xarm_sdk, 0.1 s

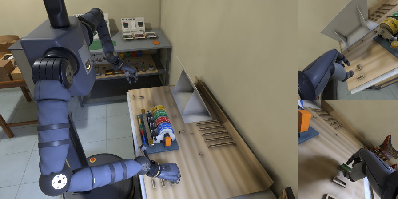R 487 -315 43, 22 3 -98, 97 13 22, 12, tips 15 28 124, 15 66 125, 7 44 74, -10 40 66, -21 39 60. L 299 331 175, 9 2 -100, -99 -13 -9, 9, tips 15 -30 124, 15 -64 126, 6 -44 74, -10 -40 66, -22 -39 60. Base. Camera 358 -786 891, 4 78 -62, 100 -5 -1
right.set_servo_cartesian([486.5, -314.8, 42.5, 167.3, 0.2, 97.6])
right.set_gripper_position(106)
right.move_thumb(14.7, 27.8, 124.4)
right.move_index(15.3, 65.9, 125.3)
right.move_middle(6.6, 43.5, 74.2)
right.move_ring(-10.3, 40.1, 65.7)
right.move_little(-21.0, 38.9, 59.6)
left.set_servo_cartesian([298.9, 331.0, 175.1, -174.6, 0.2, -82.4])
left.set_gripper_position(80)
left.move_thumb(14.8, -29.6, 124.4)
left.move_index(15.1, -63.7, 125.5)
left.move_middle(5.9, -43.6, 74.3)
left.move_ring(-9.5, -40.3, 66.1)
left.move_little(-21.6, -39.4, 59.5)
base.move(0.0, 0.0, 0.0)

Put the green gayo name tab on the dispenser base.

right.set_servo_cartesian([486.4, -315.1, 42.1, 167.3, 0.2, 97.6])
right.set_gripper_position(92)
right.move_thumb(14.7, 30.8, 124.4)
right.move_index(15.3, 63.9, 125.3)
right.move_middle(6.6, 43.6, 74.3)
right.move_ring(-10.3, 40.0, 65.7)
right.move_little(-20.8, 38.9, 59.6)
left.set_servo_cartesian([299.0, 331.1, 175.1, -174.6, 0.2, -82.4])
left.set_gripper_position(78)
left.move_thumb(14.9, -29.6, 124.4)
left.move_index(14.7, -63.5, 125.5)
left.move_middle(5.8, -43.7, 74.5)
left.move_ring(-9.6, -40.1, 65.9)
left.move_little(-21.4, -39.4, 59.6)
